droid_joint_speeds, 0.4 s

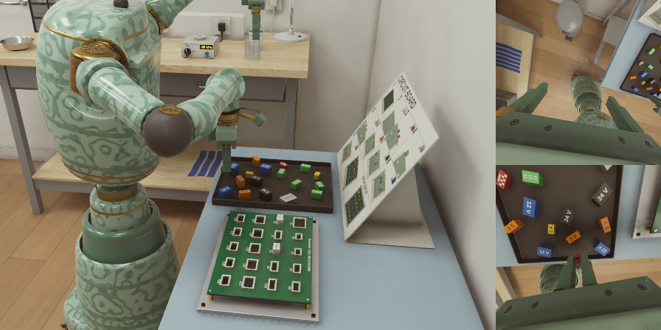R joints 89 53 -89 132 -134 108 40, 365 -198 71, 0 -1 -100, 8 -100 1, 12. L joints 135 46 -98 107 163 -124 105, 428 211 317, 0 0 -100, 0 -100 0, 110. Torso joints 297. Base. Camera 461 -1265 654, -3 88 -48, 100 4 0

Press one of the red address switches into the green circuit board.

[0.11, 0.51, 0.19, -0.35, 0.18, 0.11, 0.04, 1.00, 0.00, 0.00, 0.00, 0.00, 0.00, 0.00, 0.00, 0.00, 0.000, 0.000, 0.000, 0.000]
